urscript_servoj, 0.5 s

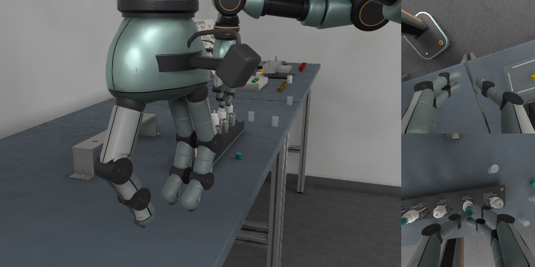R joints -11 23 109 18 -96 118, 367 -350 955, 2 -7 -100, -36 -93 6, 0, tips 0 -9 145, 12 13 147, -12 2 144. L joints 2 22 107 23 -108 -120, 421 333 1013, 0 0 -100, 60 80 0, 26, tips 0 22 146, 12 -21 146, -12 -21 147. Torso joints 925. Base. Camera 374 656 1164, 5 -96 -28, -100 -5 0
servoj([-0.1838, 0.3955, 1.9011, 0.3154, -1.6796, 2.0531]) # right
rq_move(255) # right
set_thumb([0.000, -0.009, 0.145]) # right
set_index([0.012, 0.013, 0.147]) # right
set_middle([-0.012, 0.002, 0.144]) # right
servoj([0.0365, 0.3809, 1.8646, 0.4019, -1.8772, -2.1019]) # left
rq_move(203) # left
set_thumb([0.000, 0.022, 0.146]) # left
set_index([0.012, -0.021, 0.146]) # left
set_middle([-0.012, -0.021, 0.147]) # left
set_torso([0.925])
set_base([0.000, 0.000, 0.0000])

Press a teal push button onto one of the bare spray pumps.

servoj([-0.1823, 0.3871, 1.8816, 0.3072, -1.6638, 2.0442]) # right
set_thumb([0.000, 0.001, 0.141]) # right
set_index([0.012, -0.001, 0.141]) # right
set_middle([-0.012, -0.001, 0.142]) # right
servoj([0.0390, 0.3782, 1.8620, 0.3990, -1.8783, -2.1036]) # left
rq_move(202) # left
set_thumb([0.000, 0.022, 0.145]) # left
set_base([0.000, 0.000, 0.0002])
